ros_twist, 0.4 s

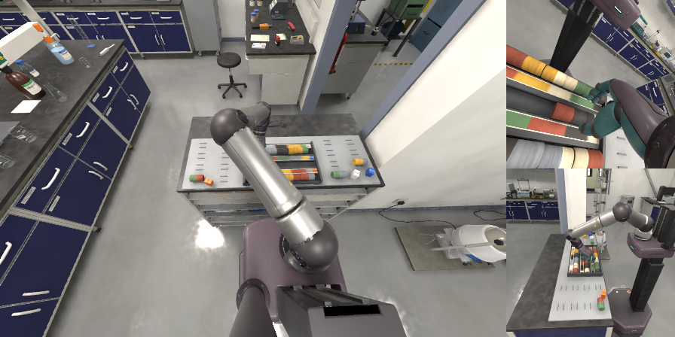R 481 99 89, 0 0 -100, -98 20 0, 50, tips 15 14 125, 24 79 125, 7 79 125, -10 40 62, -21 40 57. Base. Camera 10 152 796, 51 -2 -86, -4 -100 0

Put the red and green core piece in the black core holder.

twist: {linear: {x: -0.029, y: 0.150, z: 0.002}, angular: {x: 0.00, y: 0.00, z: -1.41}}
gripper: {position: 0.050}
thumb: {thumb_x: 0.000, thumb_y: 0.000, thumb_z: 0.000}
index: {index_x: 0.000, index_y: 0.000, index_z: 0.000}
middle: {middle_x: 0.000, middle_y: 0.000, middle_z: 0.000}
ring: {ring_x: 0.000, ring_y: 0.000, ring_z: 0.007}
little: {little_x: 0.000, little_y: -0.002, little_z: 0.003}
cmd_vel: {linear: {x: 0.000, y: 0.000}, angular: {z: 0.000}}
